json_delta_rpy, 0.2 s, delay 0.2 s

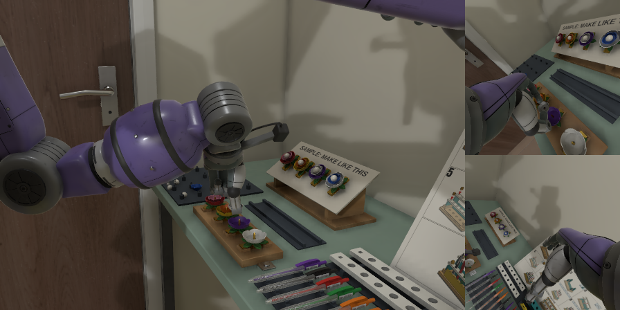R 493 -163 372, 0 0 -100, 95 30 0, 96, tips 15 -12 123, 21 106 124, 4 106 125, -13 107 122. L 444 113 50, 9 -2 -100, -40 -92 -2, 10, tips 17 -28 107, 18 -63 108, 6 -43 70, -10 -40 63. Base. Camera 83 -458 339, 51 82 -27, 85 -53 1

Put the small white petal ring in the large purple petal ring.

{"left": {"position": {"x": -0.4, "y": -1.1, "z": -1.5}, "grip": 0.09}}
